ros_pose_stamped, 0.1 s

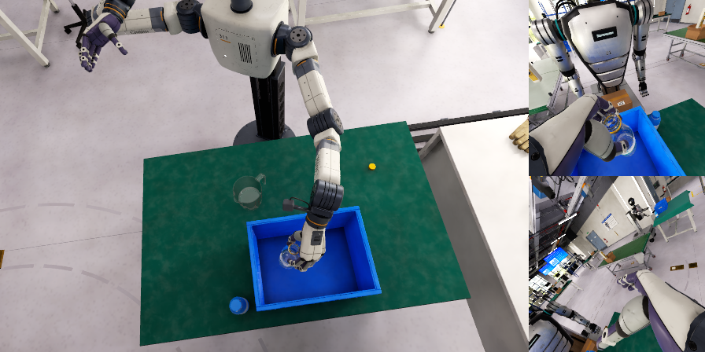R 491 -228 670, 71 66 -24, 67 -74 -4, 96, tips 15 -12 123, 21 106 124, 4 106 125, -13 107 122, -28 104 102. L 770 461 420, 23 -40 -89, -87 -50 0, 36, tips 14 -19 125, 21 -68 125, 4 -73 125, -12 -66 122, -28 -66 109. Camera 919 494 1350, -34 -20 -92, -38 92 -6
right_pose: {position: {x: 0.4914, y: -0.2282, z: 0.6703}, orientation: {x: -0.739, y: -0.273, z: -0.568, w: 0.237}}
right_gripper: {position: 0.0960}
right_thumb: {thumb_x: 0.0149, thumb_y: -0.0119, thumb_z: 0.1231}
right_index: {index_x: 0.0211, index_y: 0.1056, index_z: 0.1242}
right_middle: {middle_x: 0.0039, middle_y: 0.1062, middle_z: 0.1253}
right_ring: {ring_x: -0.0126, ring_y: 0.1067, ring_z: 0.1216}
right_little: {little_x: -0.0281, little_y: 0.1044, little_z: 0.1022}
left_pose: {position: {x: 0.7700, y: 0.4606, z: 0.4196}, orientation: {x: 0.841, y: -0.486, z: 0.205, w: 0.118}}
left_gripper: {position: 0.0364}
left_thumb: {thumb_x: 0.0142, thumb_y: -0.0188, thumb_z: 0.1245}
left_index: {index_x: 0.0213, index_y: -0.0678, index_z: 0.1253}
left_middle: {middle_x: 0.0043, middle_y: -0.0727, middle_z: 0.1252}
left_ring: {ring_x: -0.0125, ring_y: -0.0665, ring_z: 0.1216}
left_little: {little_x: -0.0277, little_y: -0.0665, little_z: 0.1091}

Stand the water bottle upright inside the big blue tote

right_pose: {position: {x: 0.4834, y: -0.2424, z: 0.6713}, orientation: {x: -0.744, y: -0.262, z: -0.572, w: 0.226}}
left_pose: {position: {x: 0.7845, y: 0.4365, z: 0.4200}, orientation: {x: 0.833, y: -0.499, z: 0.205, w: 0.122}}
left_gripper: {position: 0.0212}
left_thumb: {thumb_x: 0.0155, thumb_y: -0.0492, thumb_z: 0.1164}
left_index: {index_x: 0.0203, index_y: -0.0505, index_z: 0.1196}
left_middle: {middle_x: 0.0039, middle_y: -0.0639, middle_z: 0.1222}
left_ring: {ring_x: -0.0124, ring_y: -0.0625, ring_z: 0.1206}
left_little: {little_x: -0.0276, little_y: -0.0663, little_z: 0.1091}
